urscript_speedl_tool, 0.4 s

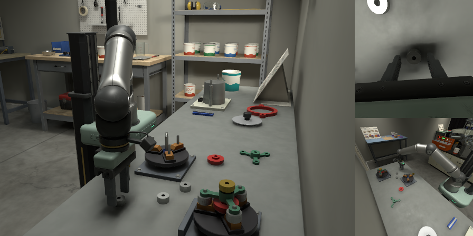R -139 394 634, 0 100 0, -32 0 -95, 51. Base. Camera 1271, 0 30 95, 100 0 0

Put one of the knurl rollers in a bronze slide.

speedl(in_tool([0.000, 0.000, 0.021, 0.00, 0.00, 0.00]), a=5)
rq_move(136)
set_base([0.000, 0.000, 0.000])
